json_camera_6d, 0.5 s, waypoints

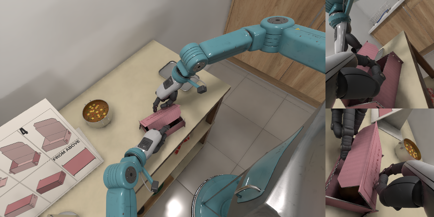R 29 -20 731, 17 47 86, -96 26 5, 0, tips 33 78 94, 29 111 121, 5 40 64. L -16 122 677, 19 21 96, -37 92 -12, 0, tips 33 -78 95, 28 -111 121, 6 -41 64. Base. Camera 1511, -5 -51 -86
{"right": {"position": [0.029, -0.020, 0.731], "rotation": [0.198, 0.844, -0.499, -0.965, 0.258, 0.054], "gripper": 0.000, "thumb": [0.033, 0.078, 0.094], "index": [0.029, 0.111, 0.121], "middle": [0.005, 0.040, 0.064]}, "left": {"position": [-0.016, 0.122, 0.677], "rotation": [0.907, 0.334, -0.255, -0.373, 0.920, -0.121], "gripper": 0.000, "thumb": [0.033, -0.078, 0.095], "index": [0.028, -0.111, 0.121], "middle": [0.006, -0.041, 0.064]}, "base": [0.000, 0.000, 0.000]}

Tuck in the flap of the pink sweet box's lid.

{"right": {"position": [0.031, -0.017, 0.733], "rotation": [0.206, 0.842, -0.498, -0.960, 0.274, 0.066], "gripper": 0.000, "thumb": [0.032, 0.078, 0.094], "index": [0.030, 0.107, 0.122], "middle": [0.005, 0.040, 0.065]}, "left": {"position": [0.000, 0.122, 0.621], "rotation": [0.908, 0.332, -0.255, -0.371, 0.920, -0.123], "gripper": 0.000, "thumb": [0.033, -0.079, 0.095], "index": [0.029, -0.110, 0.121], "middle": [0.006, -0.041, 0.063]}, "base": [0.000, 0.000, 0.000]}
